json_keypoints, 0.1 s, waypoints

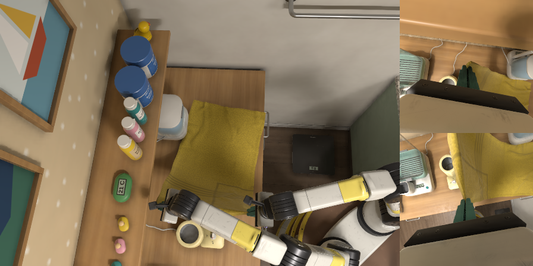R 436 304 1239, 22 22 -95, 72 -69 1, 2. L 666 539 1237, 36 29 -89, 62 -78 0, 2. Camera 387 450 2526, 30 -15 -94, -64 -76 -8
{"right": {"points": [410.0, 277.8, 1353.2, 428.0, 311.5, 1238.9, 443.9, 296.2, 1239.1]}, "left": {"points": [623.4, 505.2, 1344.3, 673.0, 530.7, 1237.4, 659.1, 548.2, 1237.5]}}

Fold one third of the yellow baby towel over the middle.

{"right": {"points": [392.2, 294.0, 1353.5, 409.7, 326.9, 1239.0, 424.1, 313.0, 1239.0]}, "left": {"points": [604.3, 522.6, 1344.7, 653.1, 547.6, 1237.5, 640.9, 563.5, 1237.5]}}
